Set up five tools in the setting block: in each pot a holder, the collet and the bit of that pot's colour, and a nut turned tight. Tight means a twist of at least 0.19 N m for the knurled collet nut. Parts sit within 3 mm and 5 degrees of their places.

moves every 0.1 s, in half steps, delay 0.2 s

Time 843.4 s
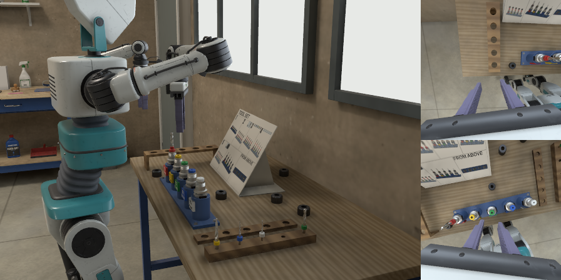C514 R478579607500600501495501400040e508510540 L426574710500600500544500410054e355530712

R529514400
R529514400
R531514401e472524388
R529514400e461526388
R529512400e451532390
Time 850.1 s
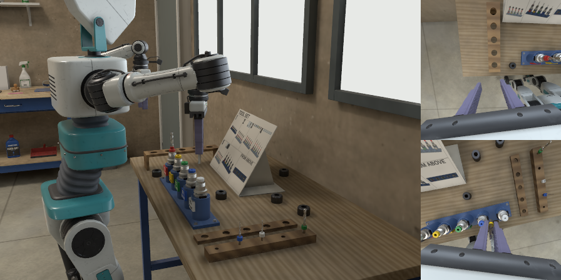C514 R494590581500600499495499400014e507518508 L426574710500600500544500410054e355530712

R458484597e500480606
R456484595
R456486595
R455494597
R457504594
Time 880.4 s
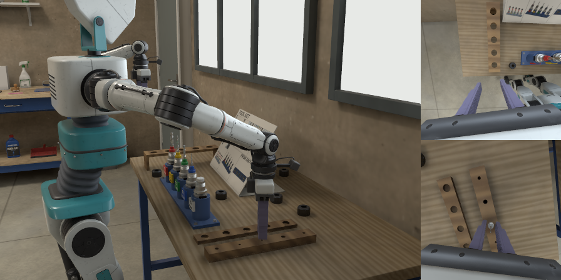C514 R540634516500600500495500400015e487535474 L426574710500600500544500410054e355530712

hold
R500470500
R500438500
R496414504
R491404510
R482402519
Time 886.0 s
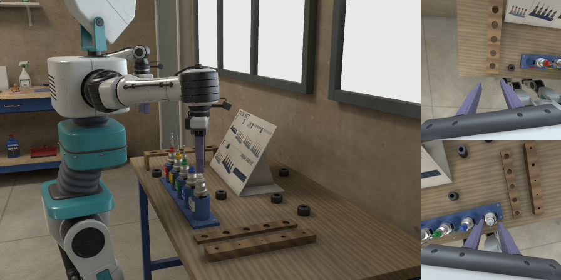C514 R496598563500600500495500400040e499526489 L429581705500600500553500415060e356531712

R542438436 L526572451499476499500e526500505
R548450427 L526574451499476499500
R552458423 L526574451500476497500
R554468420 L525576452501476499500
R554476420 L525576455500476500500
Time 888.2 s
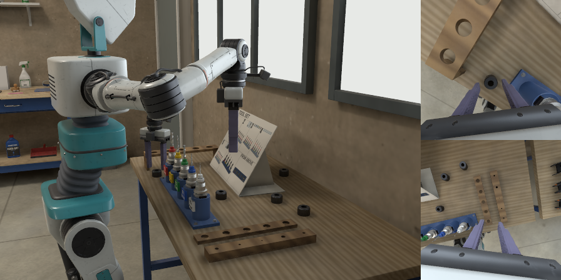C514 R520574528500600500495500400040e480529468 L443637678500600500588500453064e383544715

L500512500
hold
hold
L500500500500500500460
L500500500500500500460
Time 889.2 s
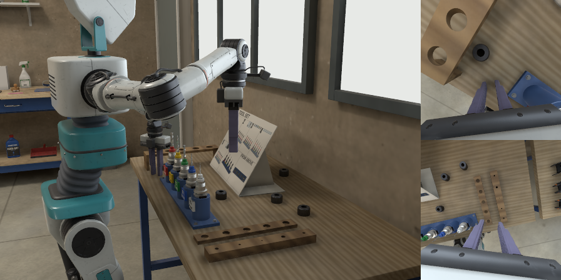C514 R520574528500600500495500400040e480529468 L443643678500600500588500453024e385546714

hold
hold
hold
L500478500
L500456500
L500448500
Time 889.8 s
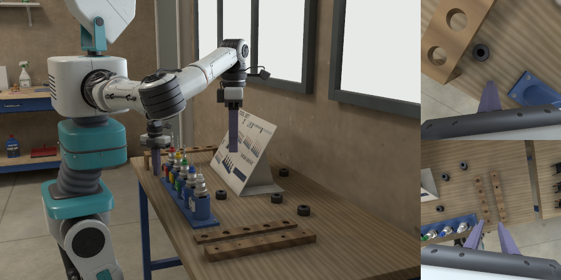C514 R520574528500600500495500400040e480529468 L443643678500600500588500453000e385546714

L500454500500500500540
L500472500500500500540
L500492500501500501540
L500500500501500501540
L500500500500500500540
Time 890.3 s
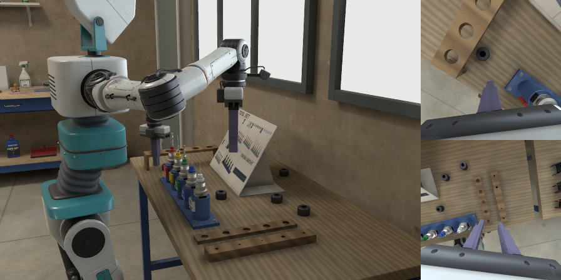C514 R520574528500600500495500400040e480529468 L443632678500600500588500453000e382542715

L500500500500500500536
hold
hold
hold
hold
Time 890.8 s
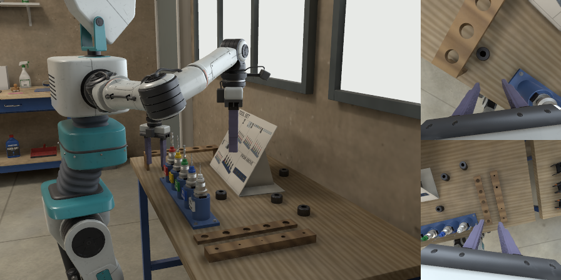C514 R520574528500600500495500400040e480529468 L443632678500600500588500453064e382542715

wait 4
L511488524500466500500e499488501
L519476550500430500500
L527470571499420499500
L532474581499422499500
L527498571500430500500
L521522551500444500500
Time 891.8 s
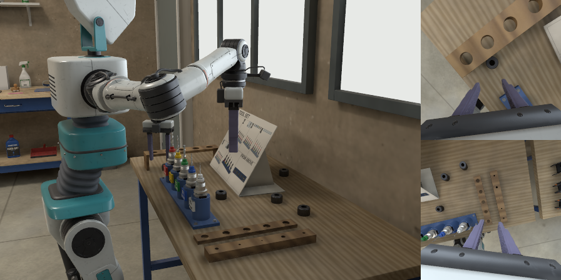C514 R520574528500600500495500400040e480529468 L447627688500600500600500493064e380540715

L511530526500468500500
L503526508
L499516501
hold
hold
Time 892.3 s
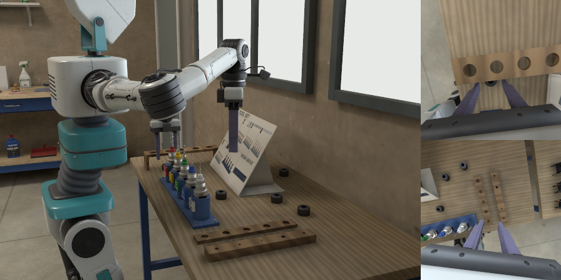C514 R520574528500600500495500400040e480529468 L452631699500600499594501535064e382542715

hold
hold
L500524500
L499548499e513510498
L499550499
L501536501
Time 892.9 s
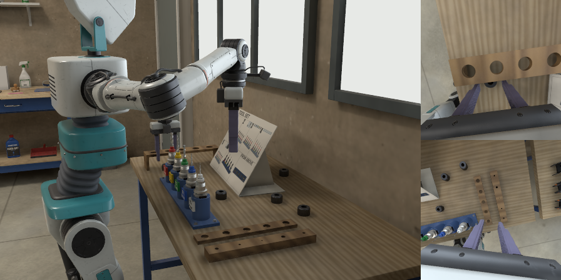C514 R520574528500600500495500400040e480529468 L452634699500600500594500534064e382543715

L500522500
L500512500
hold
hold
L500500500500500500460
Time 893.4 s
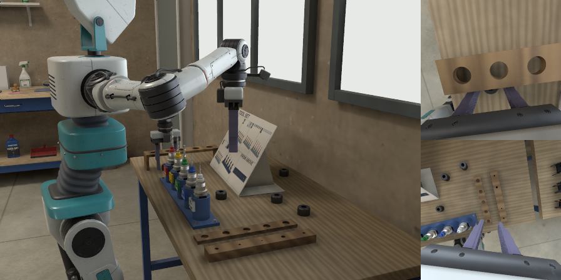C514 R520574528500600500495500400040e480528468 L452643699500600500594500534064e385545715

L500500500500500500460
L500500500500500500460
L501500499500500500460
L501500499500500500490
L500500500500500500490
L500500500500500500490
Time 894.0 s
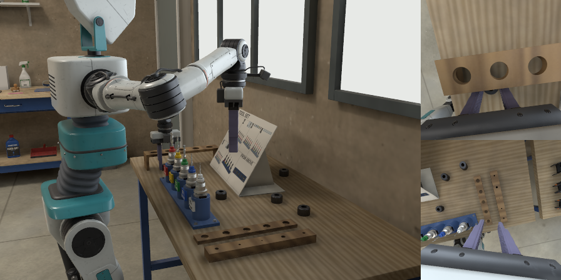C514 R520574528500600500495500400040e480529468 L452643699500600500594500534042e385546715

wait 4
L506482481
L511464467
L509446476
L504432490500498500500
L503414494
L501402490e494464503
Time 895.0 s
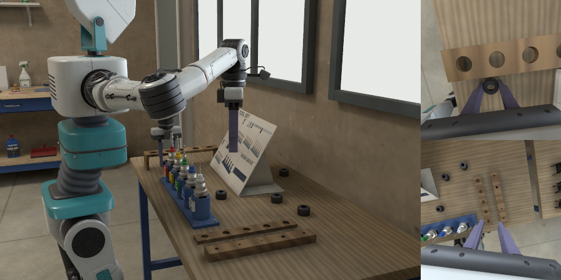C514 R520574528500600500495500400040e480529468 L453636694500600500594500534042e385544715

L502396486e497460503
L505396480
L507400471
L510404463500498503500
L512410451
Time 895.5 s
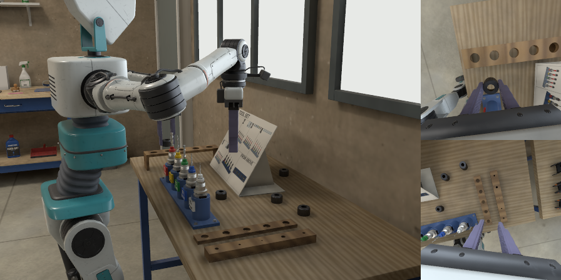C514 R520574528500600500495500400040e480529468 L454609691501600500594499535042e383535716

L516418441
L519430426
L522444414e563464484
L523458407
L523472407499498499500
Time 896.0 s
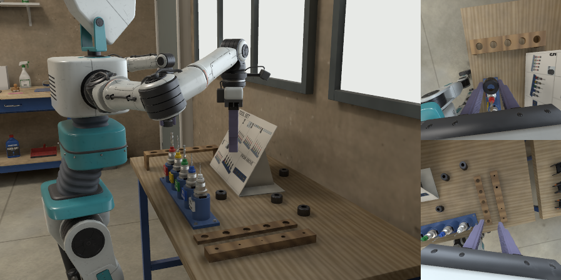C514 R520574528500600500495500400040e480529468 L458586676500600500593500536042e394527714

L519498423
L515524446
L507532471
L502526491
L500514500
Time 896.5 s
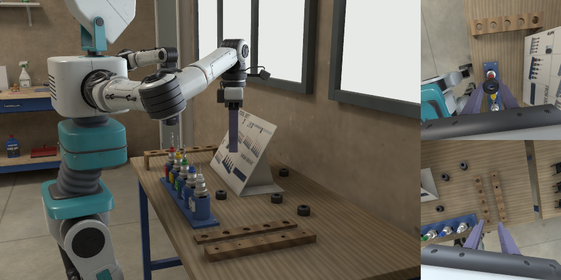C514 R520574528500600500495500400040e480529468 L463582654500600501593500537042e411522708

hold
hold
hold
hold
L501538501
L502578504
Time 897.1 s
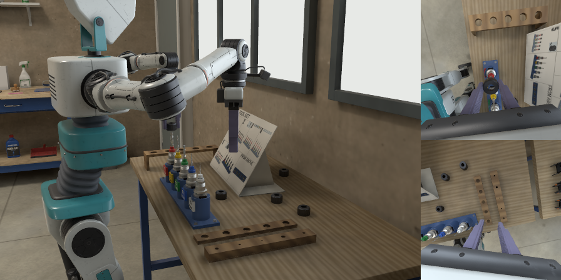C514 R520574528500600500495500400040e480529468 L464586653500600500593500536042e412524708

L500592503e499540504
L500586500e503534500
L500564500e503526500
L500540500
L499524501
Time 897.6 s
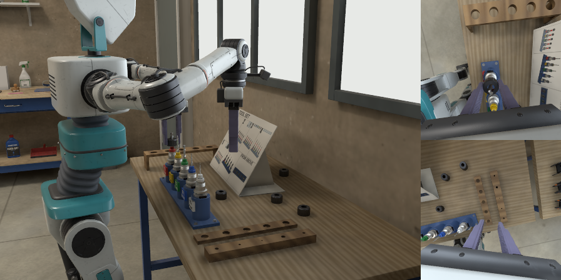C514 R520574528500600500495500400040e480529468 L464604654500600500593500536042e413532708

L499516501
L500508500
L500502500
hold
hold
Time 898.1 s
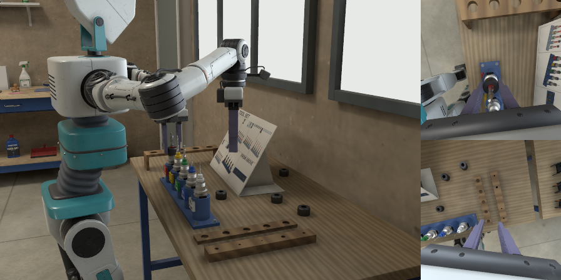C514 R520574528500600500495500400040e480529468 L464611654500600500593500536042e413535708

L500502500500546500500
L500502500500592500500
L500502500500606500500e503492500
L500502500500606500500
L500502500500608500500
L500502500500608500500
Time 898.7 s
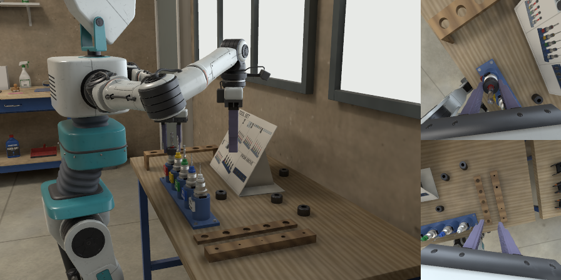C514 R520574528500600500495500400040e480529468 L464611654500600500599500483042e413535708

L500502500500606500500e503492500
L500502500500606500500
L500502500500608500500
L500502500500608500500
L500502500500606500500e501498501
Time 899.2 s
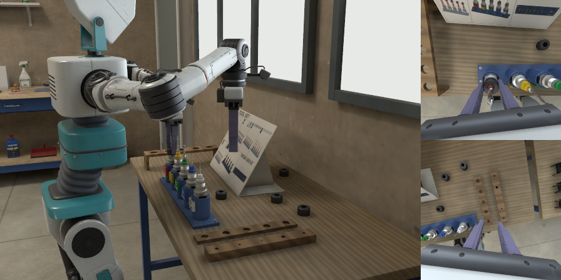C514 R520574528500600500495500400040e480529468 L464611654500600500537500407042e413534708

L500502500500606500500
L500502500500606500500
L499502501500606500500e497494500
L499502501500608500500
L499502501500608500500
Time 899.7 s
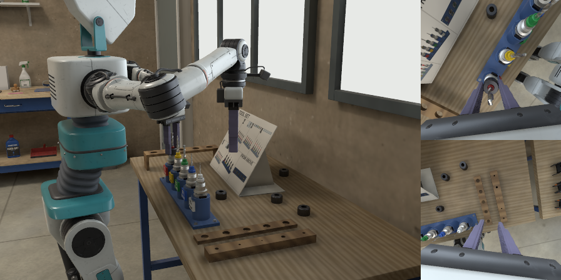C514 R520574528500600500495500400040e480529468 L464611654500600500439500420042e413534708

L501502501500606500500e499496501
L501502501500606500500
L501502501500606500500
L501502501500606500500e501498499
L501502501500606500500
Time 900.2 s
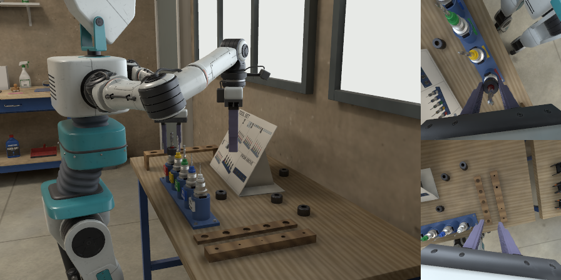C514 R520574528500600500495500400040e480528468 L464611654500600500401500511042e413532708

L501502501500608500500
L501502501500608500500e500496500
L501502501500606500500
L501502501500606500500
L501502501500606500500e500496500
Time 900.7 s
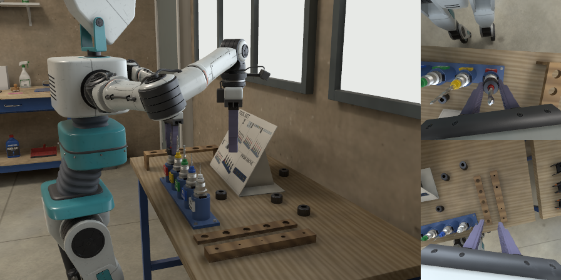C514 R520574528500600500495500400040e480529468 L464611654500600500458500591042e413532708

L501502501500606500500
L501504501500600500512
L501502501500562500500
hold
L501502501500502500500
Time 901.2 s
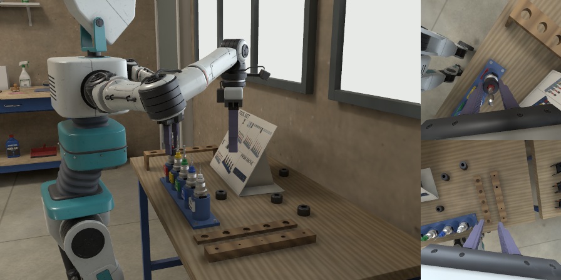C514 R520574528500600500495500400040e480529468 L464611654500600500554500584042e413531708

hold
L500502500
L500500500500492500500
L500500500500454500500e500494500
L500500500500412500500
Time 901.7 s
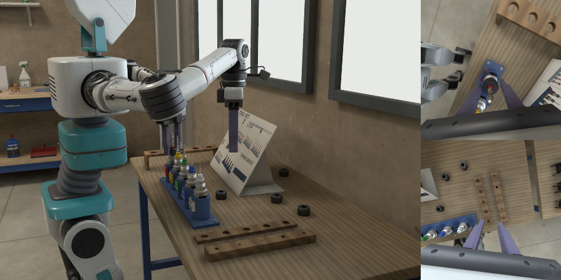C514 R520574528500600500495500400040e480529468 L464612654500600500561500579054e413532708

L500498500500394500500
L500500500500392500500
L500500500500392500500e500498500
L500500500500392500500
L500500500500392500500
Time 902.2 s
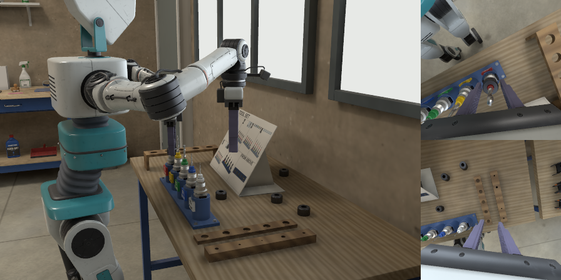C514 R520574528500600500495500400040e480529468 L464612654500600500489500599054e413532708

L500500500501392501500
L500500500501392501500e506496497
L501500499500392500500
L499500499500392500500
L497502500500392500500
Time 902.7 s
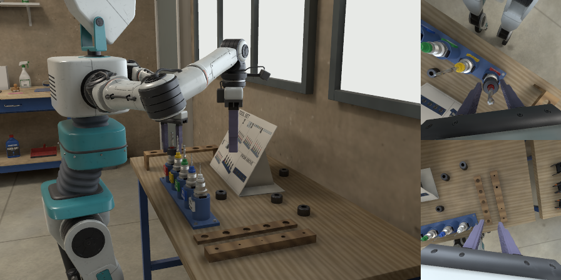C514 R520574528500600500495500400040e480529468 L464612654500600500409500541054e413532708

L500500500500392500500
L500500500500392500500e501500499
L500500500500392500500
L500500500500392500500
L500500500500392500500e501502501
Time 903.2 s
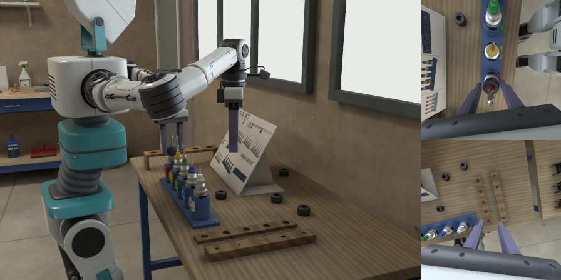C514 R520574528500600500495500400040e480528468 L464612654500600500419500442054e413533708

L500500500500392500500
L500500500500392500500
L500500500500390500500e501498501
L501500501500390500500
L500500500500392500500
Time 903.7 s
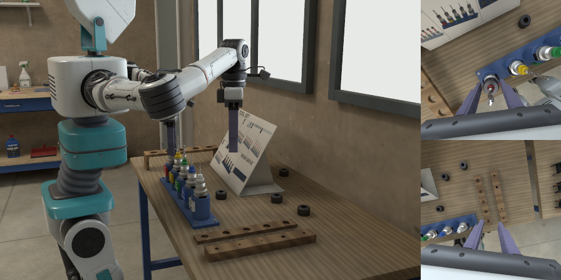C514 R520574528500600500495500400040e480529468 L464612654500600500509500400054e413534708

L500500500500392500500
L500500500500400500500e499500501
L500500500500438500500
hold
hold
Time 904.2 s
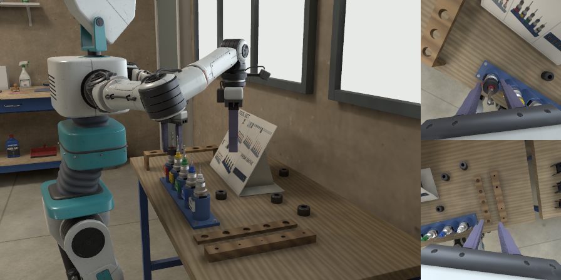C514 R520574528500600500495500400040e480529468 L464612654500600500590500456054e413535708

L500500500499500499460
L500500500500500500460
L500500500500500500460
hold
hold
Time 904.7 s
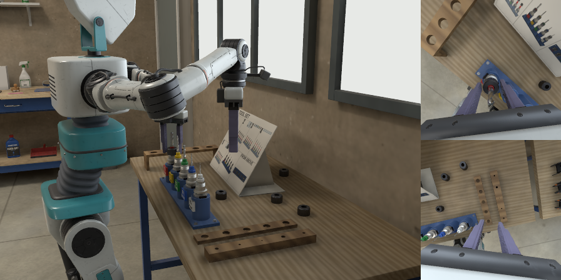C514 R520574528500600500495500400040e480529468 L464612654500600500594500465054e413535708

hold
hold
L500500500500500500460
L500500500500500500490
L500500500500500500490
L500500500500500500490
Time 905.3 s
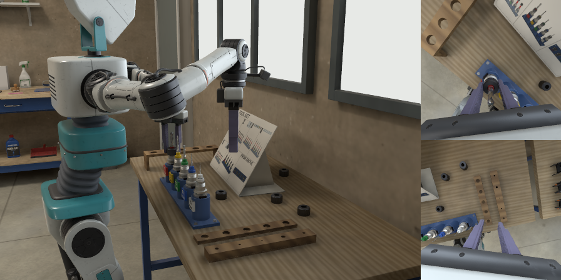C514 R520574528500600500495500400040e480529468 L464612654500600500594500465042e413535708

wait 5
L500500500500546500500
L500500500500594500500
L500500500500608500500
L500500500500608500500e503490500
L500500500500608500500
L500500500500608500500
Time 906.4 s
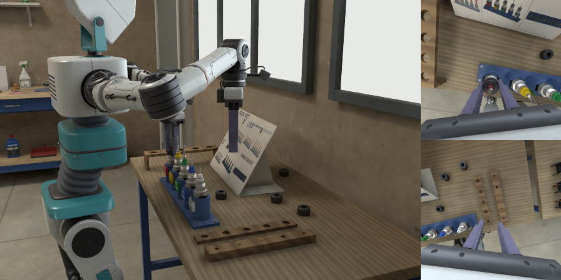C514 R520574528500600500495500400040e480529468 L464612654500600500552500415042e413535708

L500500500500608500500
L500500500500608500500
L500500500500608500500e503494500
L500500500500608500500
L501500501500608500500
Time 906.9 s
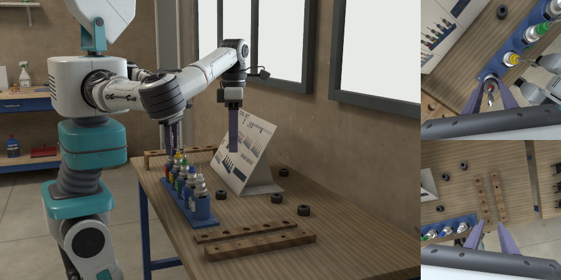C514 R520574528500600500495500400040e480529468 L464612654500600500453500412042e413534708

L500500503500610500500e499494499
L500500503500610500500
L501500501501608499500
L501500501501608499500e500496500
L501500501500608500500
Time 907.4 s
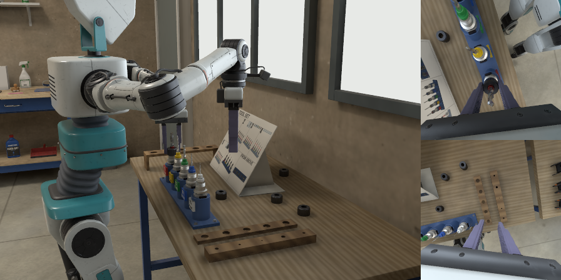C514 R520574528500600500495500400040e480529468 L464612654500600500400500497042e413533708

L501500501500608500500
L501500501500608500500e499496501
L501500501500608500500
L501502501501608499500e500494500
L501502501501610499500
